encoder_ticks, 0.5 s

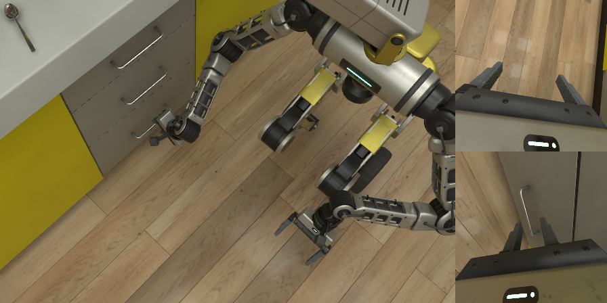R joints 18 36 -35 80 3 -95 23, 410 -431 345, 0 -64 -77, 0 -77 64, 37. L joints 16 39 -48 117 11 -70 59, 433 152 423, 60 -10 -80, 0 -99 12, 110. Torso joints 49. Camera 829 137 1765, -33 -22 -92, -68 73 6
2257,2456,1655,2964,2087,966,2309,37,2229,2491,1501,3382,2172,1254,2724,110,49

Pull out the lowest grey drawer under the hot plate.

2257,2464,1660,2985,2092,950,2305,37,2238,2495,1503,3397,2182,1238,2724,110,7
